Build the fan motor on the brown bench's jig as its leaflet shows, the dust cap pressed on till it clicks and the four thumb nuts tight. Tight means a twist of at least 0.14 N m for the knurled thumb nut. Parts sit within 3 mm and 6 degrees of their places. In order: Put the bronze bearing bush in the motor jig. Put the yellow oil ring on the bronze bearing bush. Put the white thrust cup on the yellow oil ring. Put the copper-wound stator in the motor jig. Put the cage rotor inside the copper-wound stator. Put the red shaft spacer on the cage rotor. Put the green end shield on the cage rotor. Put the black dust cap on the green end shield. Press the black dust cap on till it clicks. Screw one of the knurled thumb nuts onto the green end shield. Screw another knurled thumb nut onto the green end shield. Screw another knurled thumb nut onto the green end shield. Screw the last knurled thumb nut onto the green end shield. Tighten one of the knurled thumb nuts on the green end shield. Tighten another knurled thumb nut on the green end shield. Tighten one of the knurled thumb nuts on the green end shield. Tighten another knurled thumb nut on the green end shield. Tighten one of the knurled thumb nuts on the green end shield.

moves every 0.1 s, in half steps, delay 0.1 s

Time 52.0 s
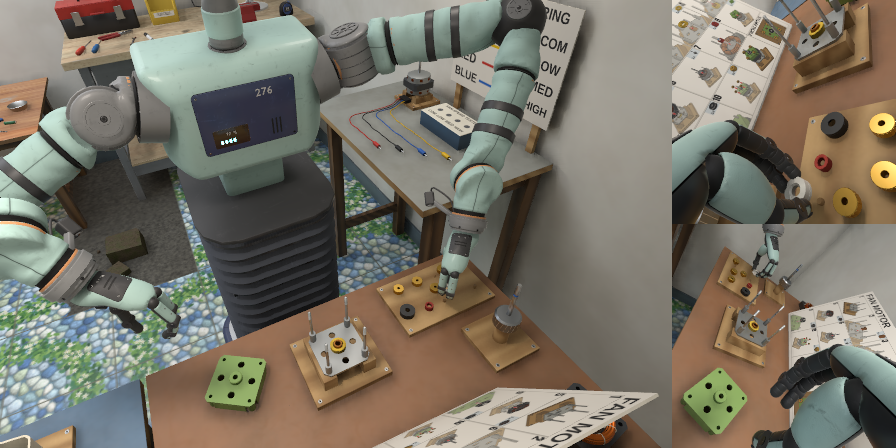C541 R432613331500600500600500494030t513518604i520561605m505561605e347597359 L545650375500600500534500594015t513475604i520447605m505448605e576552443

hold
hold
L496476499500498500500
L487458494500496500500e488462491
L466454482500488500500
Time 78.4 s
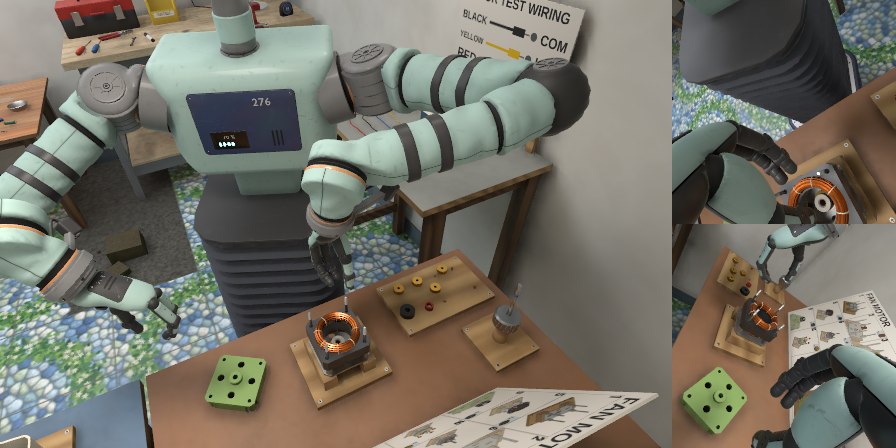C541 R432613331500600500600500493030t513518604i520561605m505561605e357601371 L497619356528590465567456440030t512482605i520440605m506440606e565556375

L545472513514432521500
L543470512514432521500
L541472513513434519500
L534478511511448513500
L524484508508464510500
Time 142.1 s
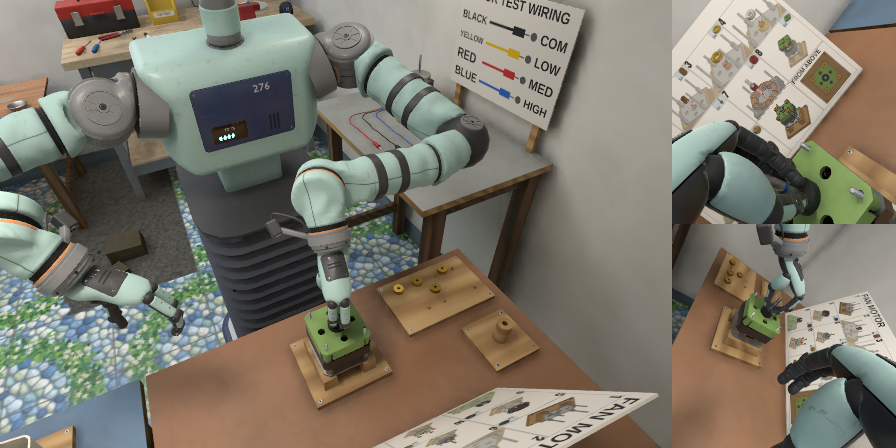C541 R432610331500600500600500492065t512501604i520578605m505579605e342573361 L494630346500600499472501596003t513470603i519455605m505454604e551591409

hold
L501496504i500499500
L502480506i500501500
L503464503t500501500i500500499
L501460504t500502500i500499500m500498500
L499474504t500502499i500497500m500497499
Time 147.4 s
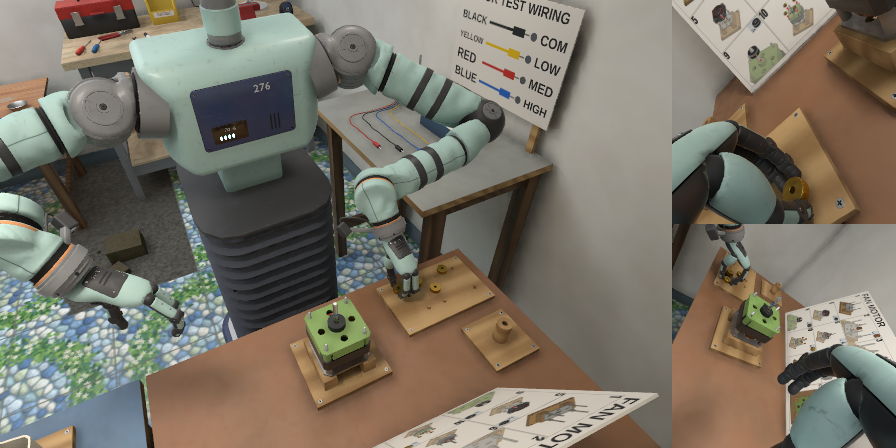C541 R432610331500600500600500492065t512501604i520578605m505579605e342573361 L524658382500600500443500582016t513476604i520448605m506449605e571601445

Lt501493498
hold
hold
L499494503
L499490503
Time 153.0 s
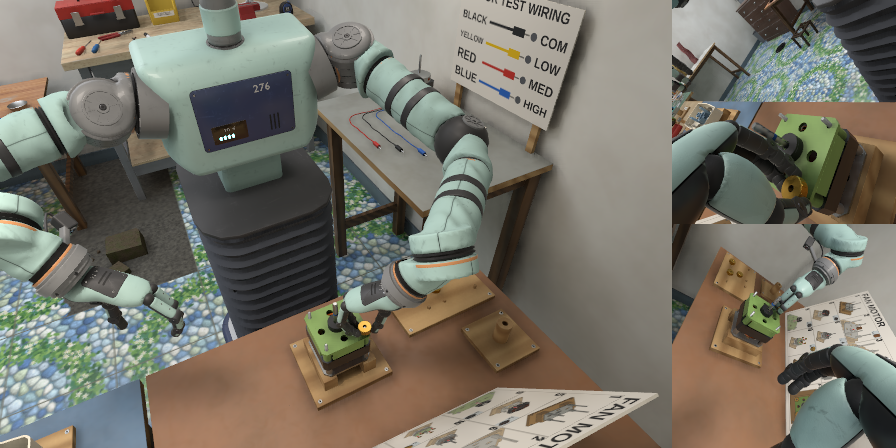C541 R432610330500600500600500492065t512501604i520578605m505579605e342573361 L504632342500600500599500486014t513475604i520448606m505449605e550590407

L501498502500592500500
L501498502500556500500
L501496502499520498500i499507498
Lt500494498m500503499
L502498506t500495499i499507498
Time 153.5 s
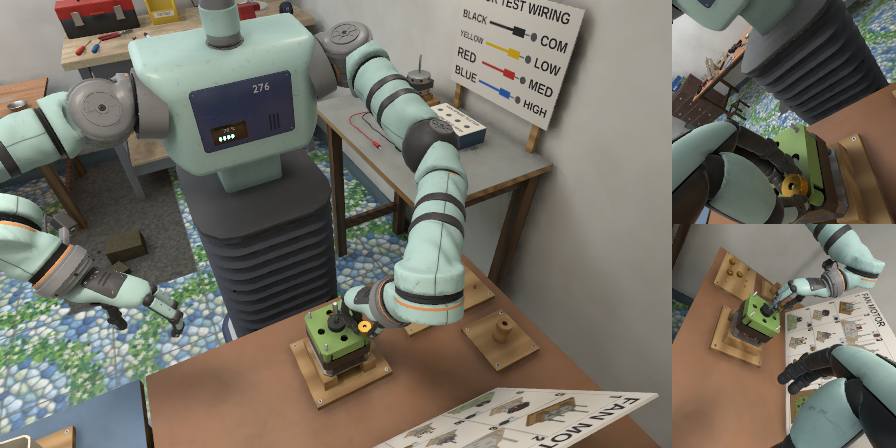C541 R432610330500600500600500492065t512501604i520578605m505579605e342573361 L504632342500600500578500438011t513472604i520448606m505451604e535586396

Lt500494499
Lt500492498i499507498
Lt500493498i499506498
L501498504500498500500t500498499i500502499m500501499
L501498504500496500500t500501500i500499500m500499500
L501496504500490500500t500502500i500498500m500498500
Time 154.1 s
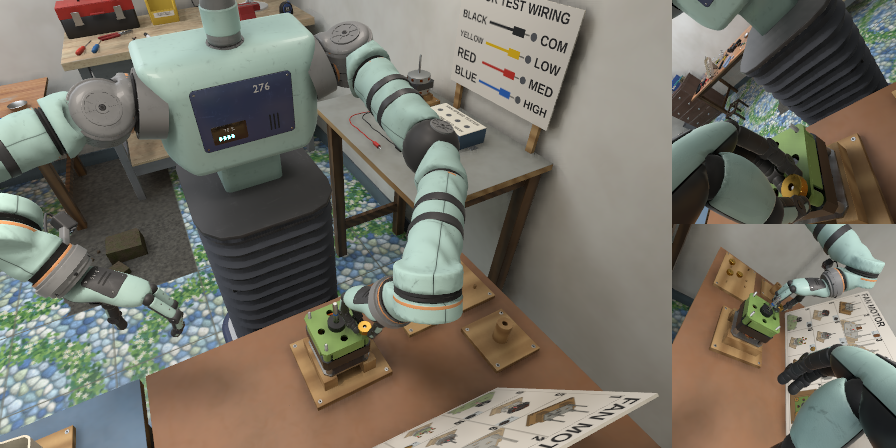C541 R432610330500600500600500492065t512501604i520578605m505579605e342573361 L504633342500600500578500438011t513473604i520448606m505451605e535586396

L501496504500478500500t500502500i500498500m500498500
L501498504500444500500t500503500i500497500m500497500
L501498504500412500500t500506500i500493500m500493500
L503498503498400501500t500504500i499495500m500493501
L501496504499396503500
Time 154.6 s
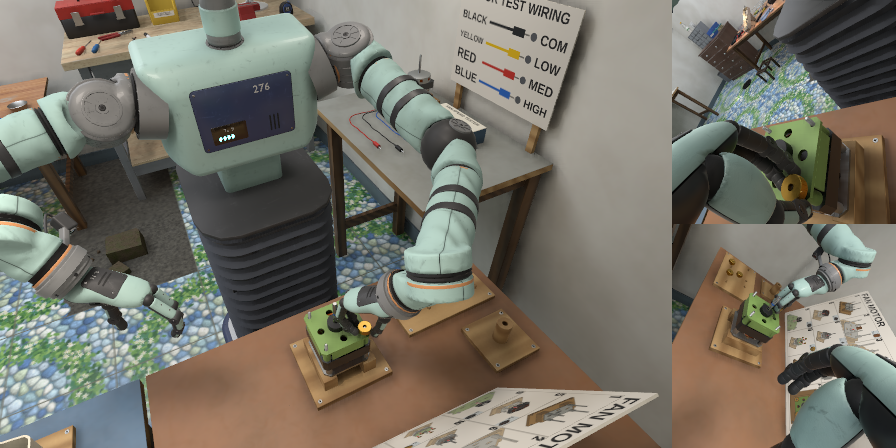C541 R432610330500600500600500492065t512501604i520578605m505579605e342573361 L504633342501600501597499476020t513477604i521444606m505446605e545589404

L501496504499396503500
L501498502499396503500t500501500
L499498503499396503500
L499496503498396501500
L499496504498396501500e509494507
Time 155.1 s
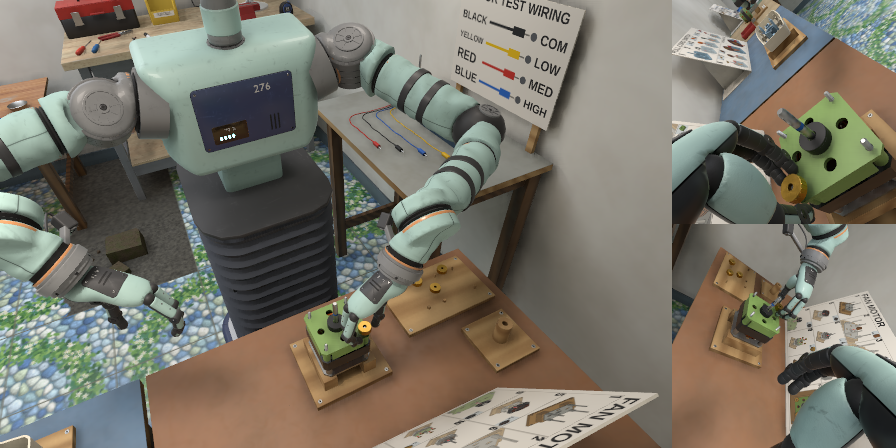C541 R432610331500600500600500492065t512501604i520578605m505579605e342573361 L505633342500600501573499568026t513480604i520441606m505441605e561590418

L499496504498398501500
L501498502498396501500
L500496500497396499500
L498496501499396498500
L498496501499404498500
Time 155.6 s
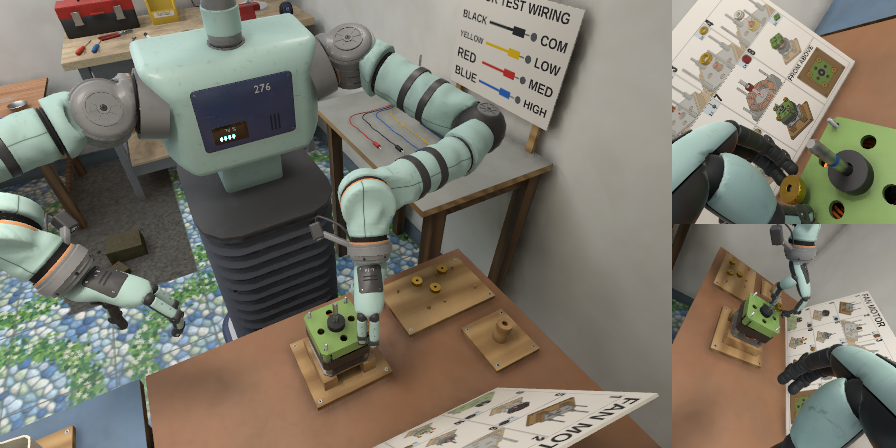C541 R432610330500600500600500492065t512501604i520578605m505579605e342573361 L505633342499600500483499598027t512480604i520441606m505441605e558589415

L501496502499440496500
hold
L501496504
hold
Lt500498501i500503500m500503500
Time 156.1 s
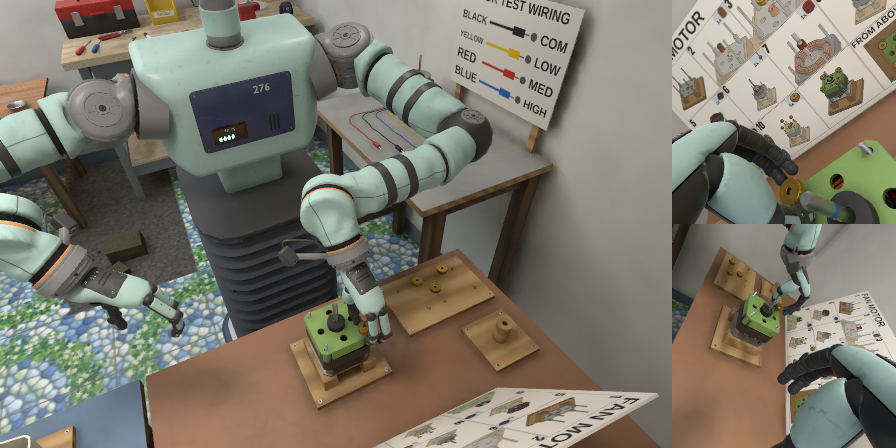C541 R432610330500600500600500492065t512501604i520578605m505579605e342573361 L505633342500600499441500580027t512480604i520441606m505441605e551587407

Lt500496501i500506500m500505500
Lm500505500
Lt500494500i500506500m500505500
Lt500498500i500506500m500505500
Li500506500m500506500
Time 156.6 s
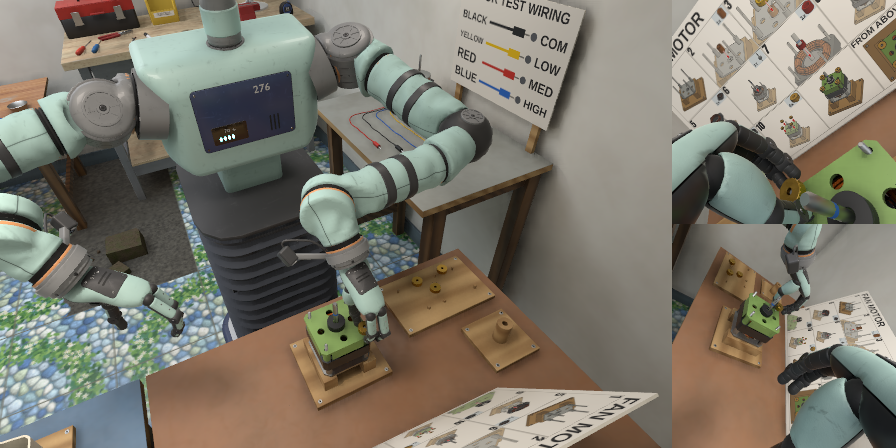C541 R432610330500600500600500492065t512501604i520578605m505579605e342573361 L505633342500600500441500581018t512477605i520447606m505447605e551587407

L501498502500506500500t500496499i500502499m500501499
L499498504501544502500t501491498i500502499m500502499
L499498504501586502500t501486496i499503498m500503497
L501498504500604500500t501486496i499505498m500506497
L501498504500608500500i499506498
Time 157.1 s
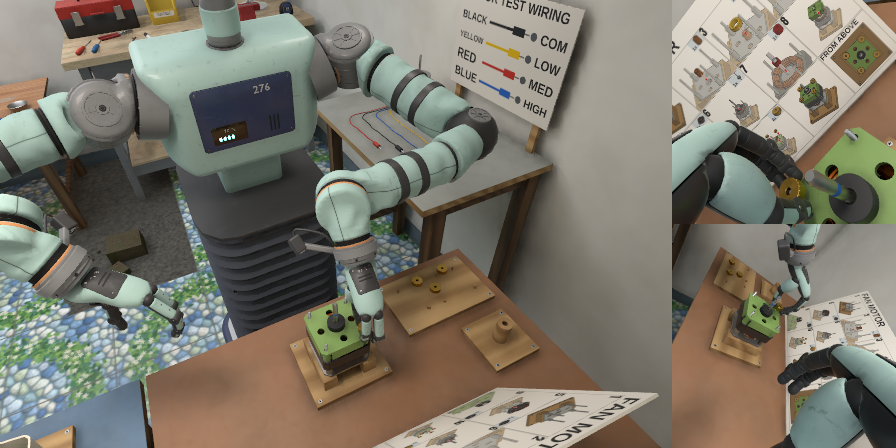C541 R432610330500600500600500492065t512501604i520578605m505579605e342573361 L505633342499600501470499595015t513476605i520449606m506448605e556589412

L501496502499608503500
L503496501499608503500m499506498
L503496501499608503500
L503496501499606503500
L503496501499606503500
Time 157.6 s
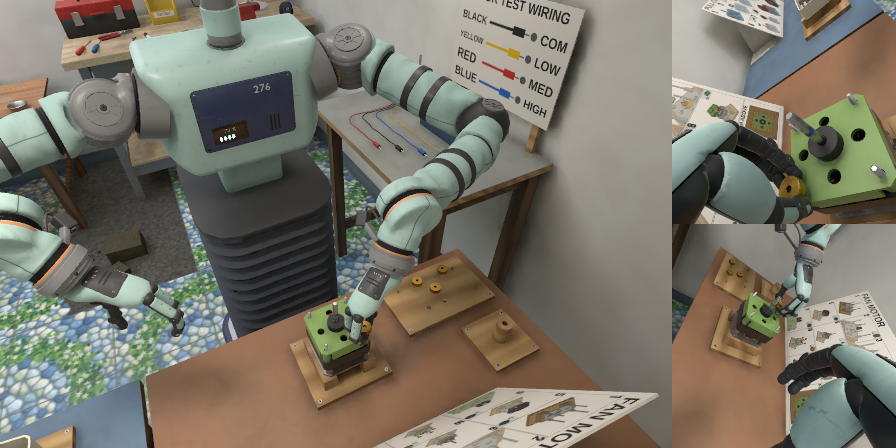C541 R432610331500600500600500492065t512501604i520578605m505579605e342573361 L504633342501600501567499575014t514475605i520449606m505448605e562589419

L500496500501608502500
L500496500501610502500
L500496500500608500500t498489497i498508498
L501496502500608500500
L499496503500602500500
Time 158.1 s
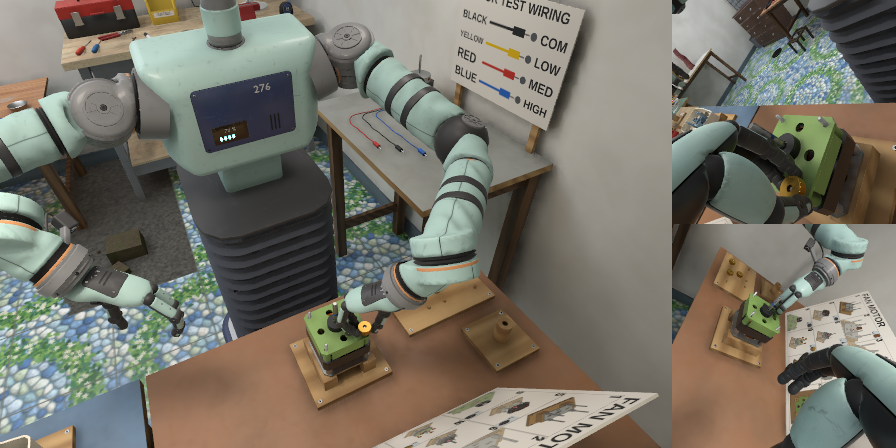C541 R432610331500600500600500492065t512501604i520578605m505579605e342573361 L505633343500600501598500482013t514474605i521448606m505448605e548589405

L499496503500562500500
L501496502499522498500
hold
hold
L501496502500498500500t499492498i499507498m500504499
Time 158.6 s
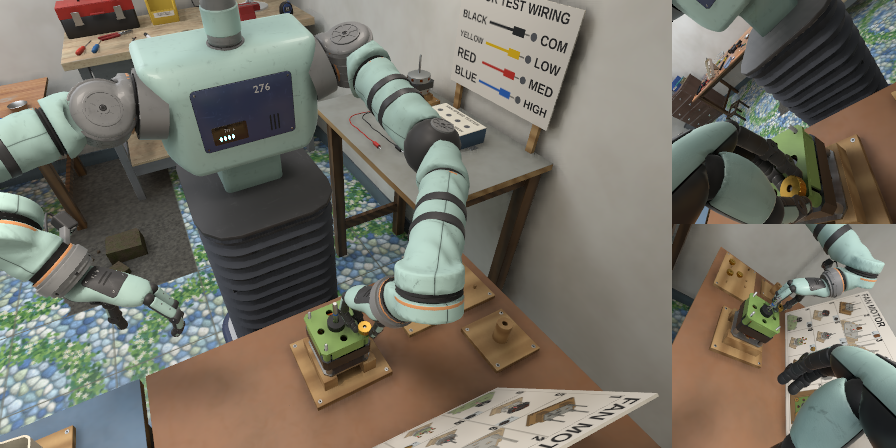C541 R432610331500600500600500492065t512501604i520578605m505579605e342573361 L505633343500600500578500438013t514474605i520448606m505448605e535585396

L499496503500496500500t500497499i500502499m500501499
L499496503500490500500t500501500i500499500m500499500
L501496502500478500500t500501500i500498500
L501496502500444500500t500502500i499498500m500498500
L499498504499412498500t500502500i499498500m500498500
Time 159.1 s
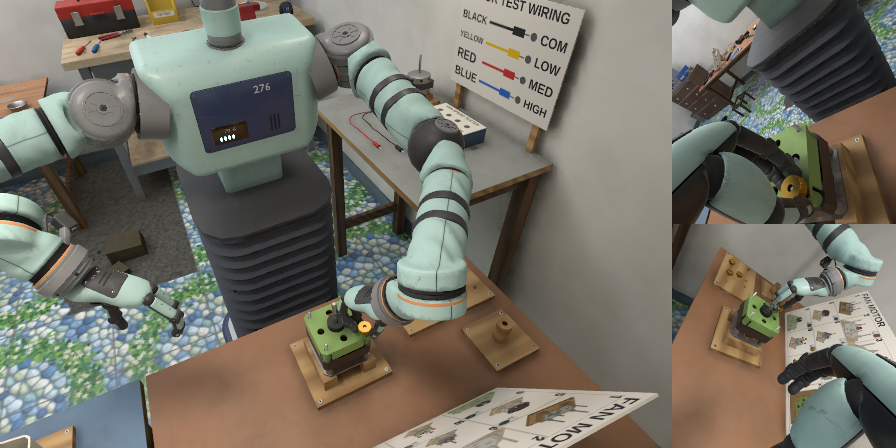C541 R432610330500600500600500492065t512501604i520578605m505579605e342573361 L505633343500600500584500445017t514476605i521446606m505447606e537586398

L502498506500398500500t500505500i499493500m500494500
L503496503499396503500t499506500
L501496504499396503500t499503500i500496499
L499498504498396501500
L499498503498396501500
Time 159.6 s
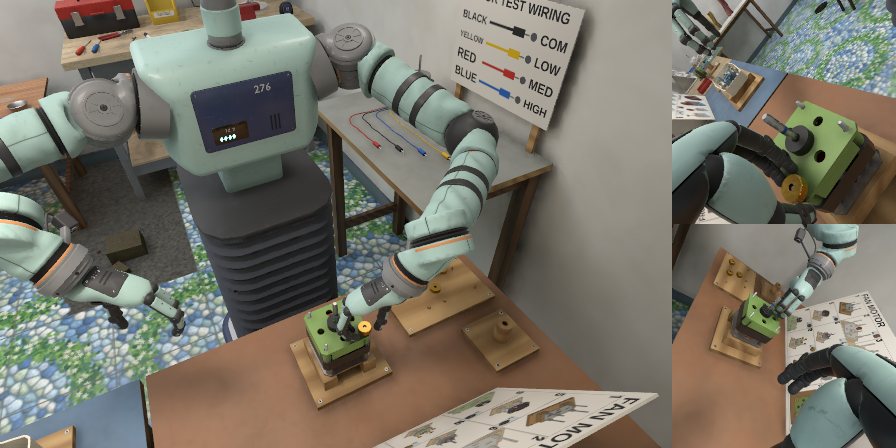C541 R432610331500600500600500492065t512501604i520578605m505579605e342573361 L505632342501600501594499534028t513481605i520440606m505441605e557591414

L499498503499396503500i500501500
L499498504499396503500
L499496504498398501500
L501496502497396499500
L500498500499394498500
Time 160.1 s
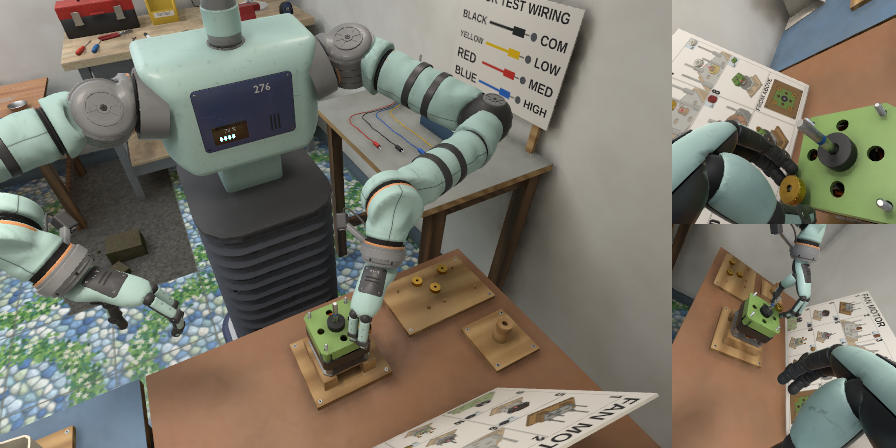C541 R432610331500600500600500492065t512501604i520578605m505579605e342573361 L505633342500600501523499597028t513481605i520441605m505441605e562586418

L500496500499396498500
L499496503499404498500
L501496502499440496500
L501494502499478496500
hold
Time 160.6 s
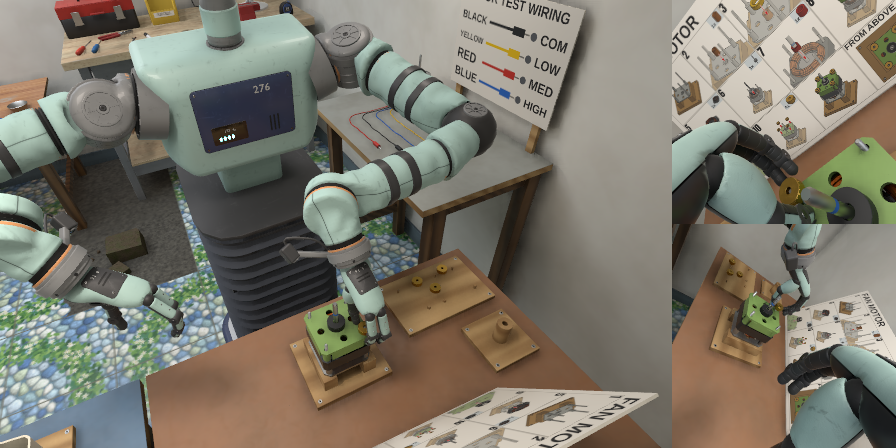C541 R432610330500600500600500492065t512501604i520578605m505579605e342573361 L505633342499600500444499583028t513481605i520441605m505441605e552584407

hold
L501498504
hold
hold
L501500504
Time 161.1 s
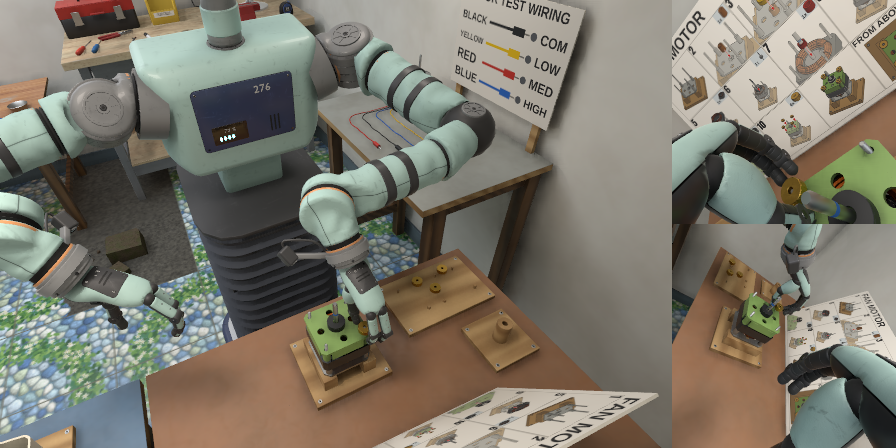C541 R432610330500600500600500492065t512501604i520578605m505579605e342573361 L505632342500600500440500580028t513481605i520441605m505441605e551584406

hold
hold
hold
Lt500494500i500505500m500505500
L499496503
Lt500494500i500506500m500505500
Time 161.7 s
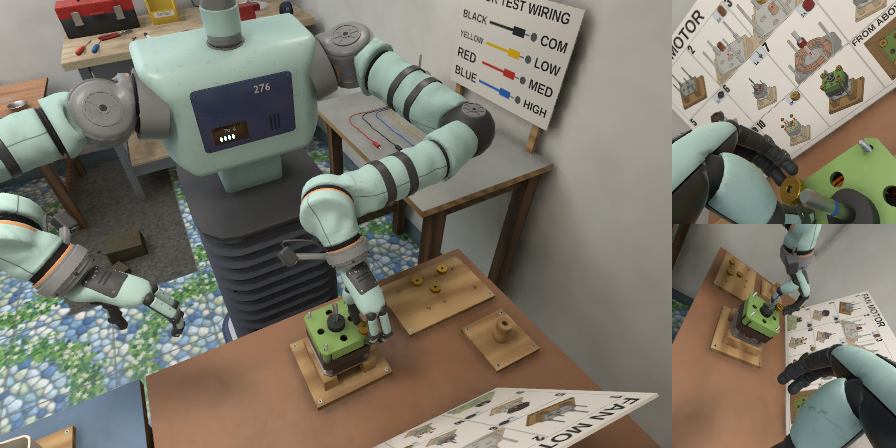C541 R432610330500600500600500492065t512501604i520578605m505579605e342573361 L505633342500600500440500580026t513480605i520442606m505442606e551584406

Lt500494500i500506500m500506500
Lt500499500i500506500m500505500
Lt500497499i500502499m500501499
Lt501493498i500502499m500502499
Lt501488497i499504499m500503498
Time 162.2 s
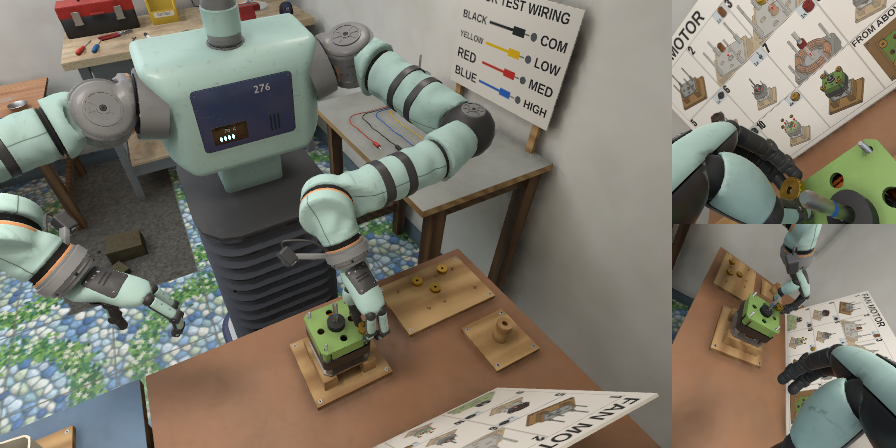C541 R432610330500600500600500492065t512501604i520578605m505579605e342573361 L505633342500600500440500580016t512476605i520448606m505447606e551584406

Lt501486496i499505498m500505498
Li499506498
L503498501501524502500m500506498
L501496504501568502500i499506498
L503496503500598500500
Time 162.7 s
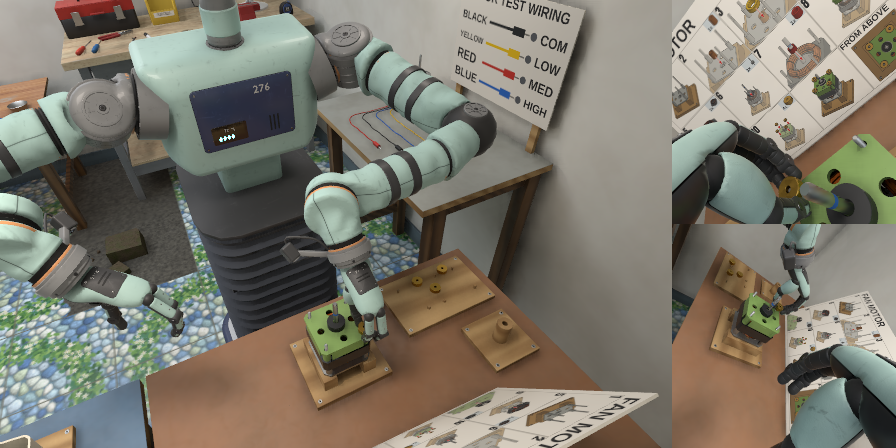C541 R432610330500600500600500492065t512501604i520578605m505579605e342573361 L505633342499600501453499588014t512474605i520448605m505448605e552585408

L503496503498608501500
L501496502499608503500
L501496502499608503500
L501496502499608503500
L503496501499606503500
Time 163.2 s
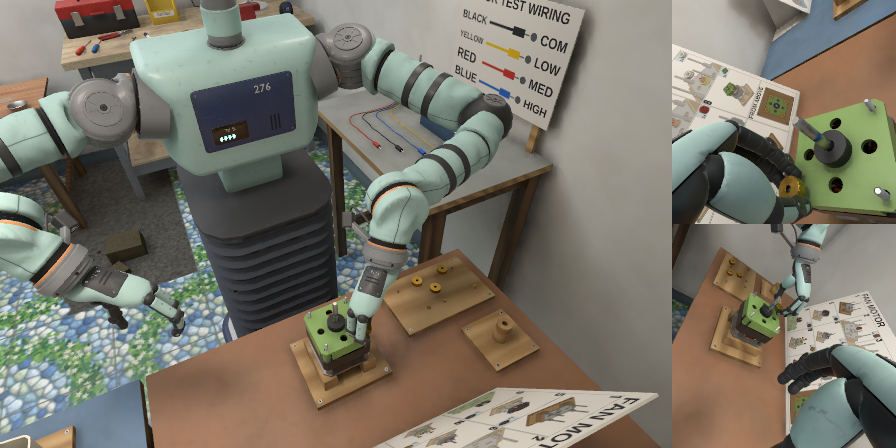C541 R432610330500600500600500492065t512501604i520578605m505579605e342573361 L505633343500600501550498586011t513472604i520449605m505449605e563587419

L502496499499608503500
L500496500499608503500
L500496500501608502500
L498496501500608500500
L499496503500608500500
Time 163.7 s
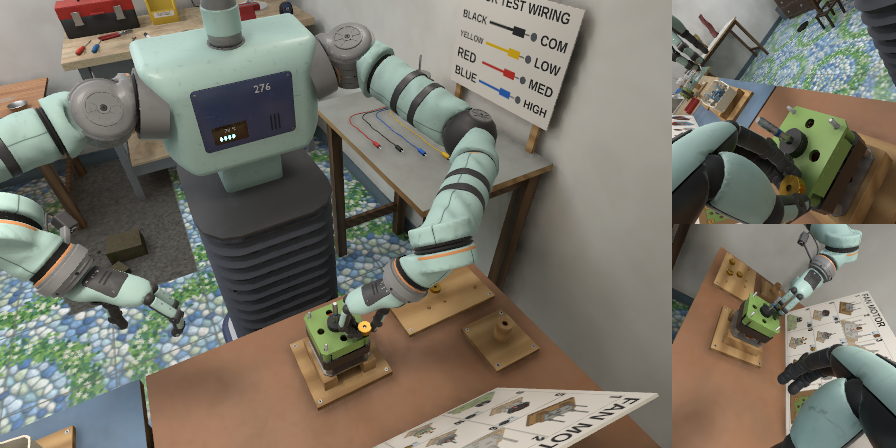C541 R432610331500600500600500492065t512501604i520578605m505579605e342573361 L505633343500600501600500502011t514472604i520448605m505449605e554589410

L499496503500608500500
L499496503500584500500
L499494503499540498500t498491497i499507498
hold
L501496504
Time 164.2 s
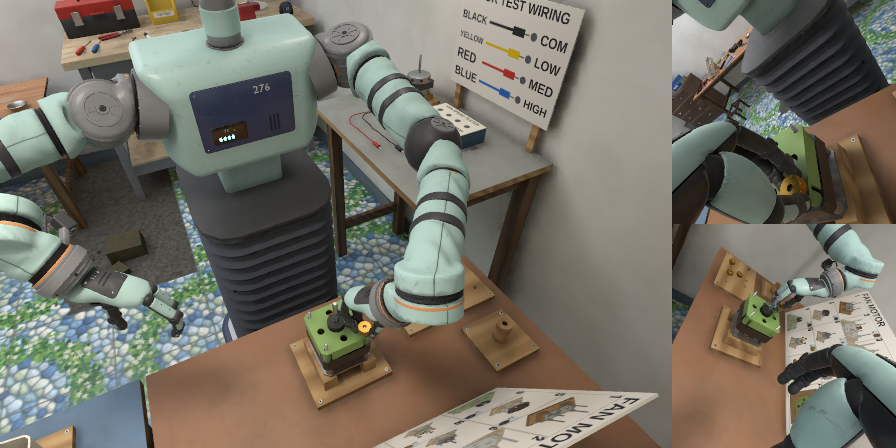C541 R432610330500600500600500492065t512501604i520578605m505579605e342573361 L505633343500600500578500438011t514472604i520448605m505449605e535585396

L501496504500500500500
Lt499495499i499503499m500503499
L499498503500498500500t501500500i500499500m500501500
L499498504500494500500t501501500m500499500
L501498504500486500500t501501500i500498500m500498500
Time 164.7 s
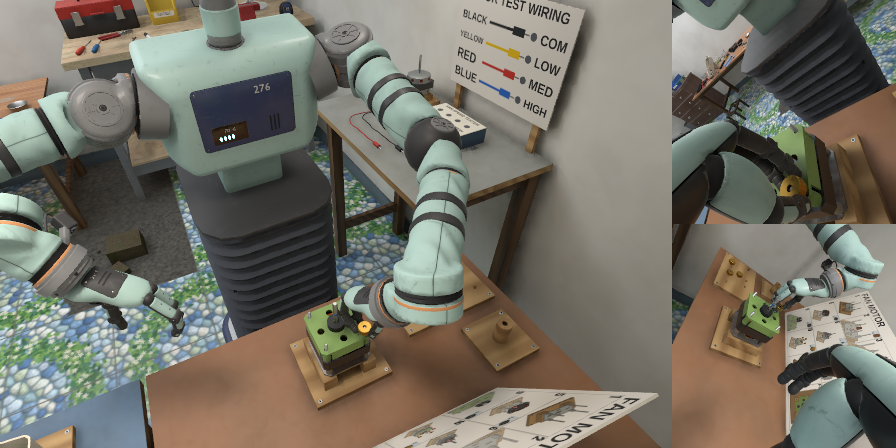C541 R432610330500600500600500492065t512501604i520578605m505579605e342573361 L504633343500600501579500439013t514474605i520448605m505449606e535585396

L501498504500462500500t500501500i500498500m500497500
L499498504500426500500t500502500i500497500m500497500
L501498504500404500500t499506500i500494500m500492500
L503498503498398501500e576512564
L501498504498396501500m500494500
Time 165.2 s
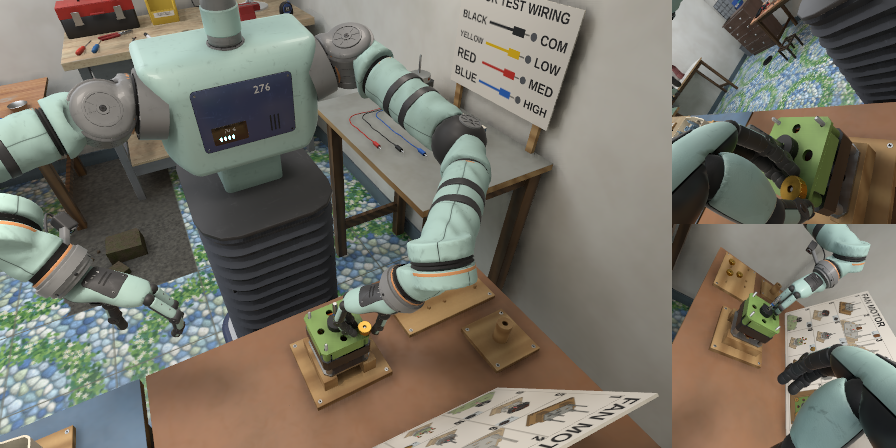C541 R432610330500600500600500492065t512501604i520578605m505579605e342573361 L504633343501600501599499485020t514477605i520444605m505445605e548589405

L501498504498396501500m500498500
L501498504499396503500
L501498504499396503500m500501500
L499498503498398501500
L499498503498398501500
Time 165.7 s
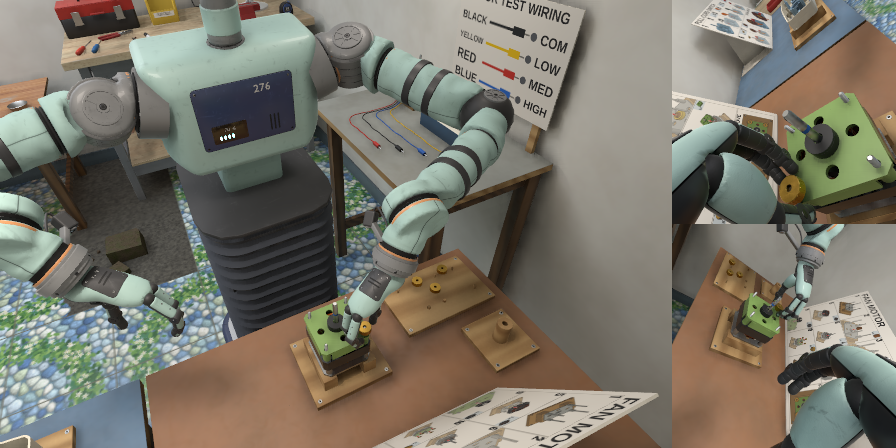C541 R432610331500600500600500492065t512501604i520578605m505579605e342573361 L505633343500600501558499581028t513481605i520441605m505440605e563585419

L499498503500396500500
L501498502500396500500
L500498500499396498500
L501496502499396496500
L501496502499420496500
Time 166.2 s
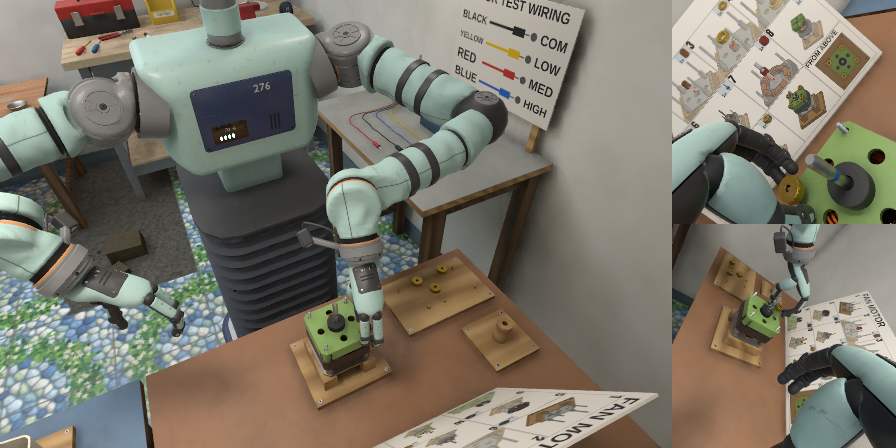C541 R432610331500600500600500492065t512501604i520578605m505579605e342573361 L505633342498600501464499593028t513481605i520441605m505441605e558582412

L501496502499462496500
hold
hold
hold
hold
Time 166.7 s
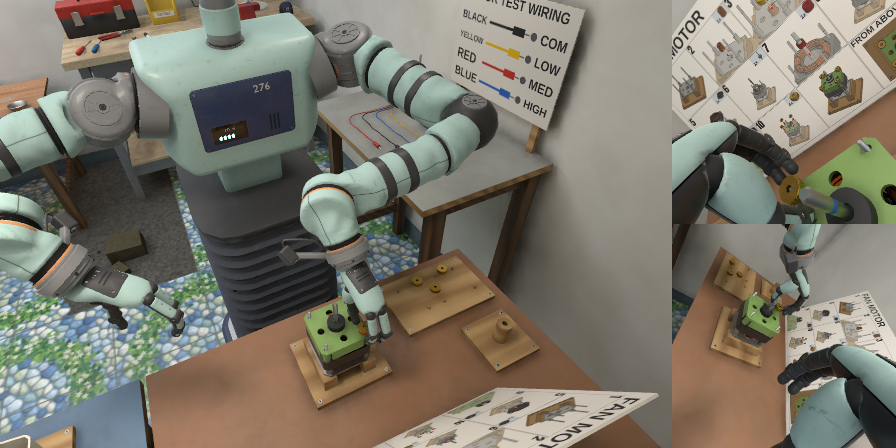C541 R432610331500600500600500492065t512501604i520578605m505579605e342573361 L505633342499600499441500580028t513481605i520441605m505441605e551580406

Lt500495500i500505500m500505500
hold
Lt500495500i500505500m500505500
Lt500495500i500505500m500505500
Li500505500m500505500
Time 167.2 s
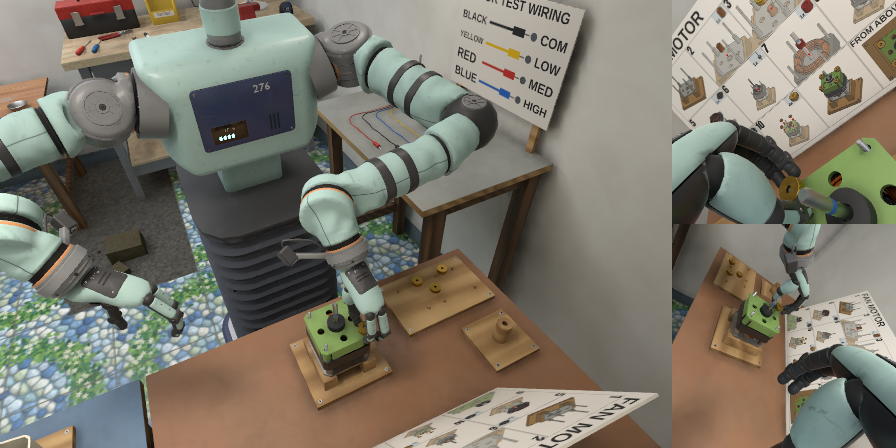C541 R432610330500600500600500492065t512501604i520578605m505579605e342573361 L505633342500600500441500581018t513476605i520446605m505445605e551580406

Lt499500500i500505500m500503500
L501498502500524500500t500496499i499501499m500501499
L499498503503566501500t500492497i499502498m500503498
L499498504501596502500t501487496i499503498m500504497
L501498504498608501500t501489497i499504499m500505498
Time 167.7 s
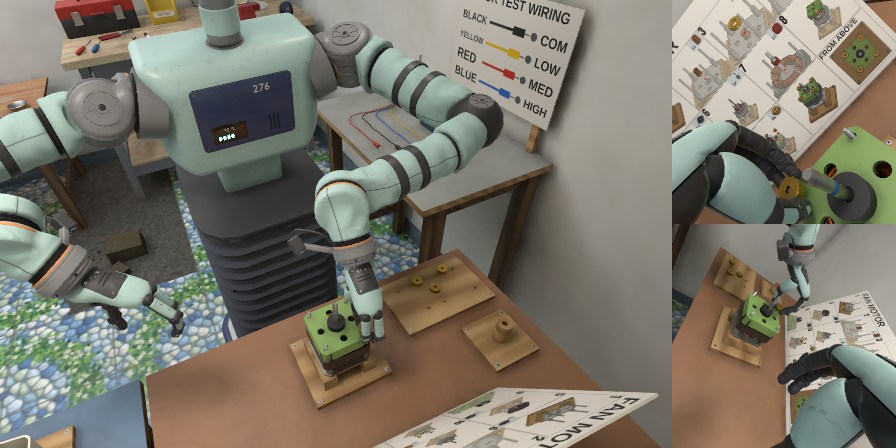C541 R432610330500600500600500492065t512501604i520578605m505579605e342573361 L504633342500600501470498595015t513474604i520448605m505447605e555582410

L501496504498608501500t500490497i499505499
L501498502499608503500
L500498500499608503500t499493498m500505498
L502496499499606503500i500504499m500504499
L502496499501606502500
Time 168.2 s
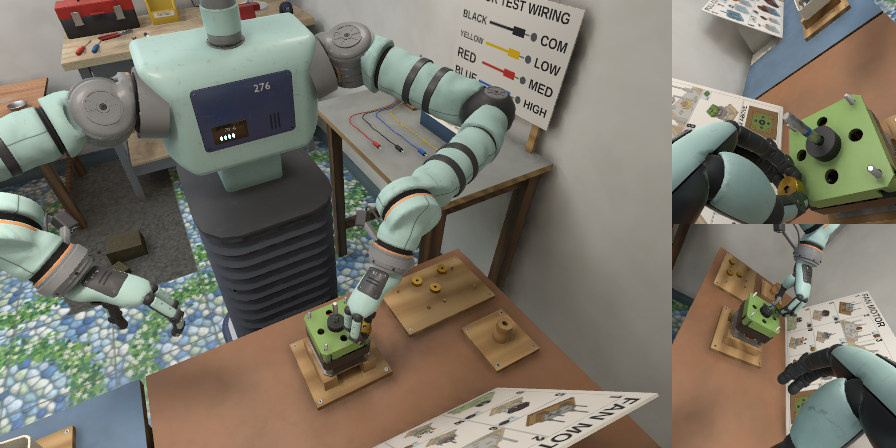C541 R432610331500600500600500492065t512501604i520578605m505579605e342573361 L504633343501600501567499575009t514471603i520450605m505449604e563583419

L500496500501608502500t499493498
L500496500501608502500
L500496500501608502500
L498496501500608500500
L498496501500608500500
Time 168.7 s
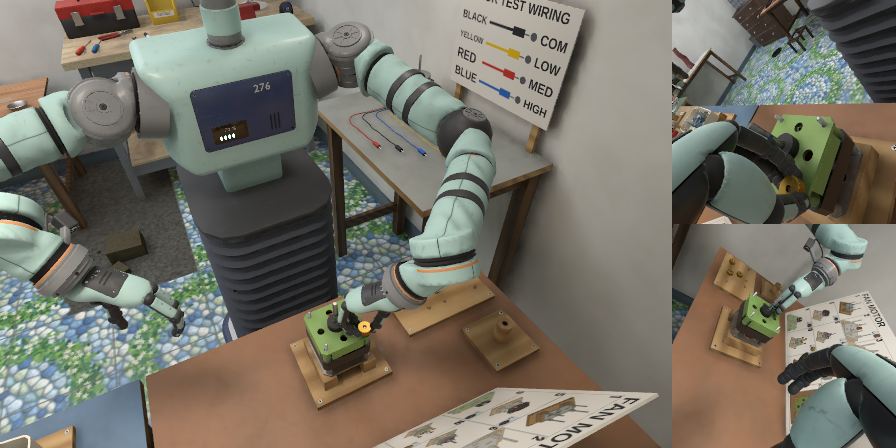C541 R432610331500600500600500492065t512501604i520578605m505579605e342573361 L505633343500600501598500482009t515471604i521450605m505449605e550587407

L498496501500584500500
L497496503500540500500t497493498m500504498
hold
L499496503499502498500
hold
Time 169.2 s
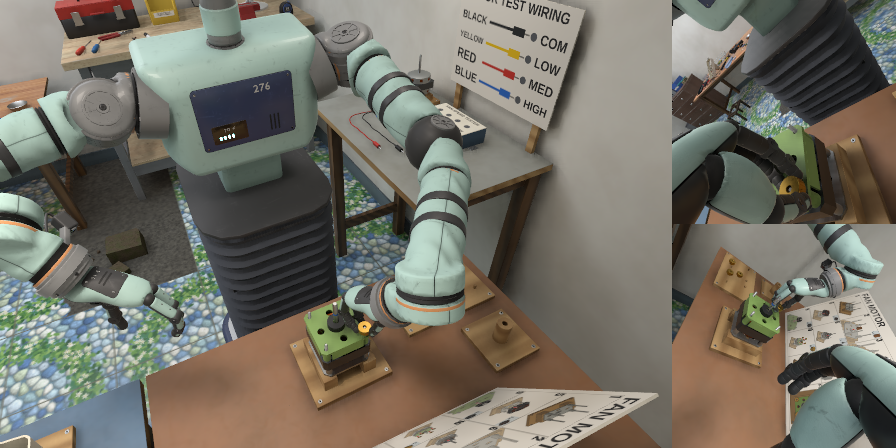C541 R432610330500600500600500492065t512501604i520578605m505579605e342573361 L505633343499600500579501438009t515472604i521450605m505450605e535584396

Lt498496499i499502499m500502499
L499496503502498499500t501500500i500501500m500501500
L499496503500492500500t500501500i500499500m500499500e498510501
L499496503500486500500t500502500i500498500m500498500
L499498503500462500500t499502500i500498500m500497500
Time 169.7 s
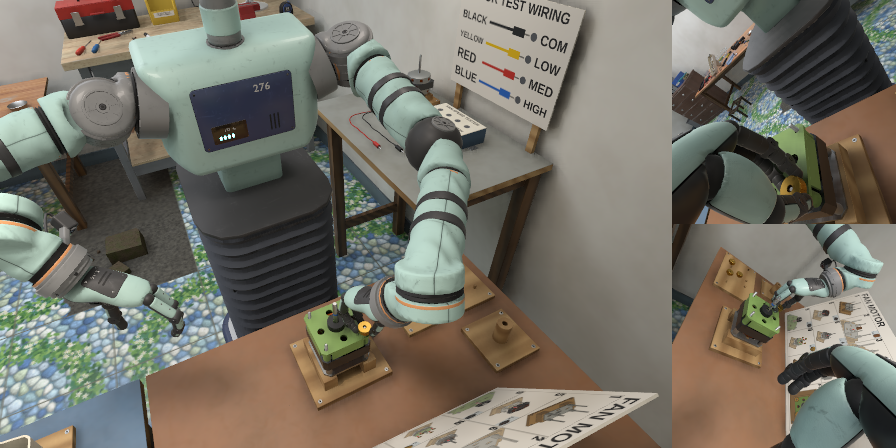C541 R432610330500600500600500492065t512501604i520578605m505579605e342573361 L504633343500600500581500441012t516473604i521448605m505449605e536585397

L501498504499426498500t499503500i500497500m500497500
L501496504500404500500t499506500i500494500m500492500
L502498506500398500500t498505500i499494500m500494500
L501498504498396501500
L501498504498396501500
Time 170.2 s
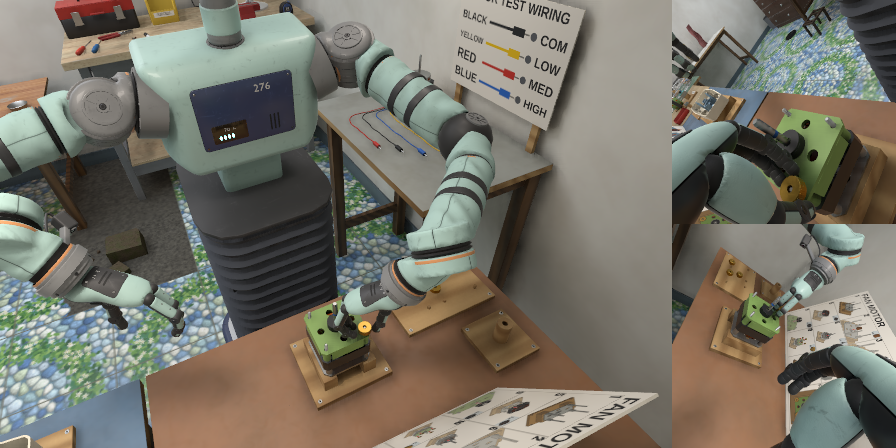C541 R432610331500600500600500492065t512501604i520578605m505579605e342573361 L504633342502600501599498515024t514479604i520442605m505442605e552590409

L501498504499396503500t499501500
L499498504499396503500e532488531
L499498503498396501500
L499498503498396501500
L501498502498396501500
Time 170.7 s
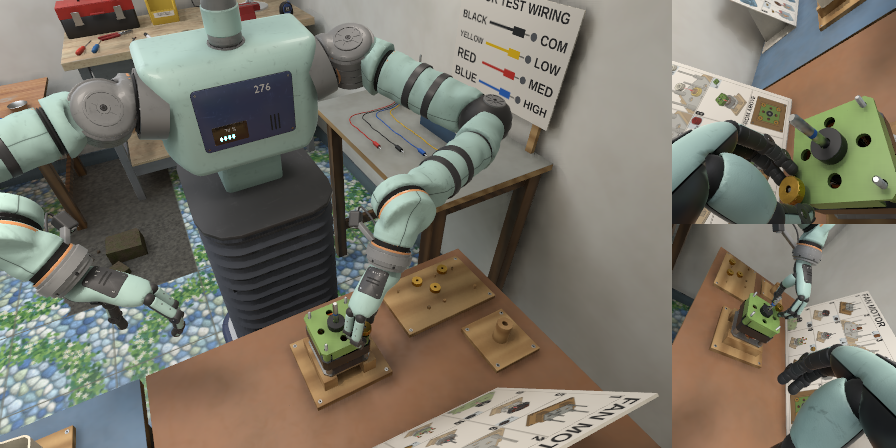C541 R432610331500600500600500492065t512501604i520578605m505579605e342573361 L504633342500600501541499591026t513480604i520441605m505441605e563587419

L501498502499396498500
L501498502499396498500
L498496501499396498500
L496494501499420498500t505500500
L494494500499462496500t509500501
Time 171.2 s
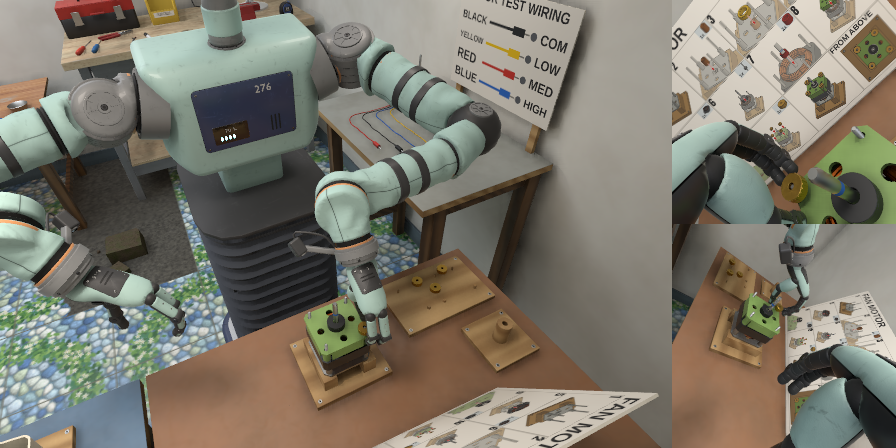C541 R433610331500600500600500492065t512501604i520578605m505579605e342573361 L506633343498600500448499586027t504480603i520441605m505441605e555586410

hold
Lt502500500
hold
Lt499500500
hold
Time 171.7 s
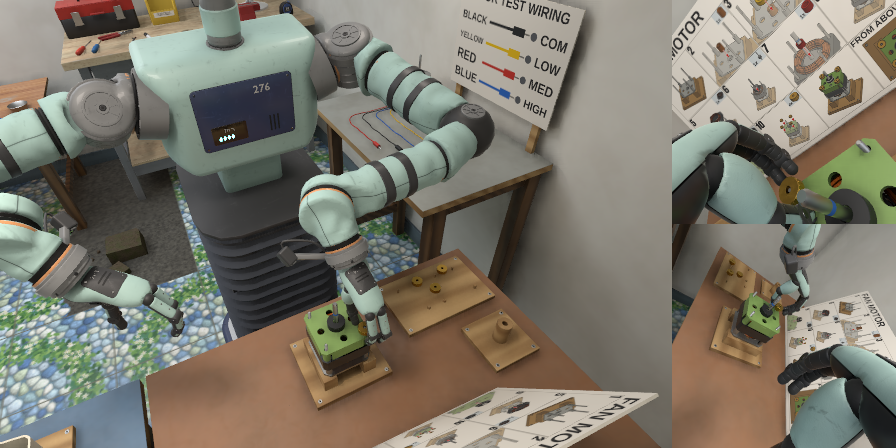C541 R432610331500600500600500492065t512501604i520578605m505579605e342573361 L505633342500600500440500580027t514481604i520441605m505441605e551585406

L501496504
Lt499500500
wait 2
Lt500495500i500504500m500504500
hold
Lt500495500i500504500
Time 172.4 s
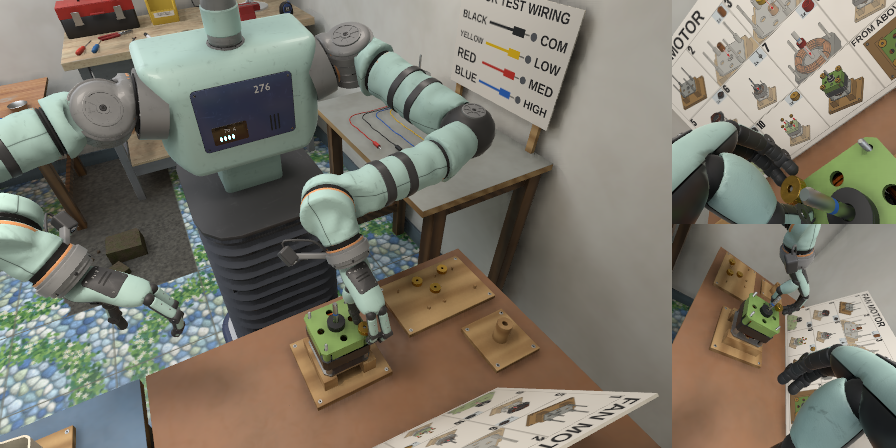C541 R432610330500600500600500492065t512501604i520578605m505579605e342573361 L505633342500600500441500580024t513479604i520443605m505443605e551585406

Lt500496500i500504500m500504500
Lt500501500i500504500m500504500
Lt500501500i500504500
Li500499500m500504500
Lt500496499i500501500m500501500
Lt501491498i499503499m500502499
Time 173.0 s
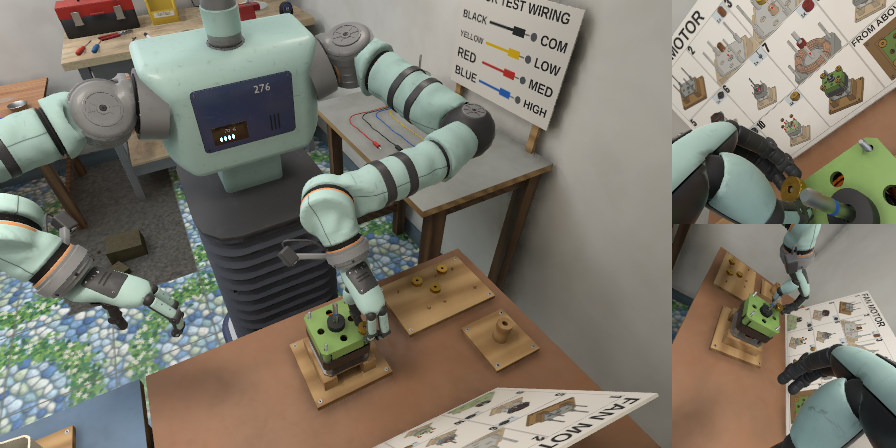C541 R432610330500600500600500492065t512501604i520578605m505579605e342573361 L505633342500600500441500580017t513477605i520447605m505448605e551585406

Lt501491498
L501498502501524502500t500493499
L501498502501568502500m500503499
L501498504501596502500t500493498
L501498504500606500500
L501498504498608501500t501492498i500504499
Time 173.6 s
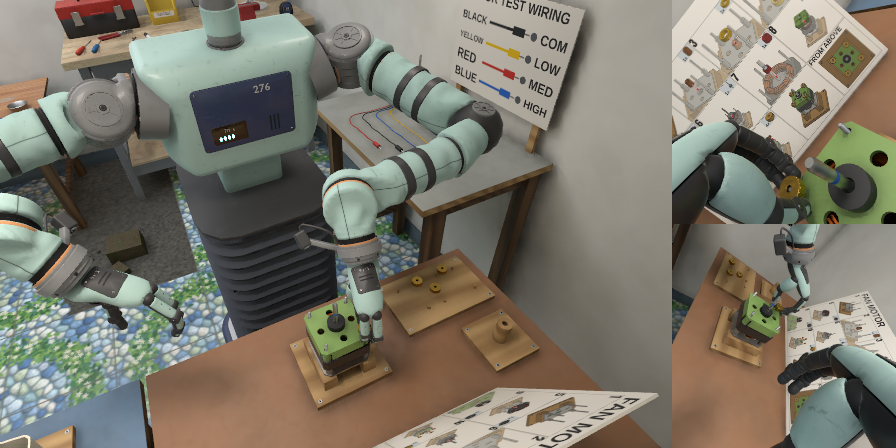C541 R432610330500600500600500492065t512501604i520578605m505579605e342573361 L505633342499600501480499598015t513475605i520447605m505448605e558587414

L501498502499608503500
L501498502499608503500t500493498i499505498m500504498
L501498502499606503500t500492498i499506498m500505498
L503496501501606502500t500492498
L501496502501608502500t499493498
